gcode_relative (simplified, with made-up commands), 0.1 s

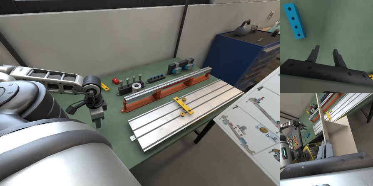R 508 -234 384, -8 70 -71, 77 -42 -49, 3. L 171 400 59, -16 8 -98, 32 95 3, 46. Base. Head 43 43. Camera 101 57 507, 54 50 -68, 68 -73 0

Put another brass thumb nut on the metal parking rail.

T1 G91 G1 X0.0 Y0.0 Z0.0 A0.0 B0.0 C0.0 S0.1
T2 G91 G1 X-15.0 Y22.3 Z-0.6 A-0.1 B-0.8 C-0.2 S45.7
